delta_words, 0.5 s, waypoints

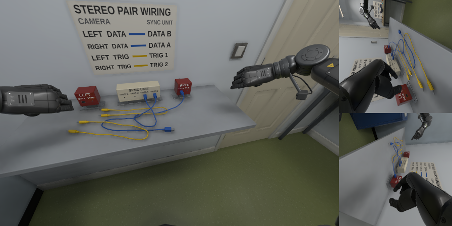R 308 260 490, -17 70 69, -97 1 -25, 10, tips 15 29 124, 15 64 125, 6 43 74, -10 40 66, -22 39 60. L -341 263 311, -17 70 69, -97 1 -25, 10, tips 15 -29 124, 15 -65 125, 6 -44 74, -10 -40 66, -22 -39 60. Base. Camera 396, 2 65 76, 100 -3 0

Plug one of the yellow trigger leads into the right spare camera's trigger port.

R right 11 down 6 away 5 tipleft 1 close 1t500501500i500500500m500500500r500500500l500500500 L right 11 up 2 away 6 tipnear 1 tipleft 1 open 1t500500500i499499501m500500500r500500500l500500500 B512428499
